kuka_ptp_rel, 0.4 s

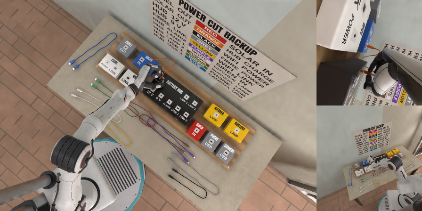R joints -37 38 109 -158 49 73, 726 321 99, 82 -41 -40, 45 90 -1, 0, tips 24 50 155, 26 81 157, 9 62 105, -14 57 94, -30 55 85. Torso joints 487. Base. Camera 529 49 1277, 7 13 -99, 86 -51 0

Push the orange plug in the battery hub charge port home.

SET_thumb({thumb_x 1.4, thumb_y 8.0, thumb_z -4.5})
SET_index({index_x 1.4, index_y -7.1, index_z -4.9})
SET_middle({middle_x 0.2, middle_y -0.2, middle_z -5.0})
SET_ring({ring_x 0.0, ring_y -0.1, ring_z -3.8})
SET_little({little_x 0.6, little_y 0.6, little_z -3.9})
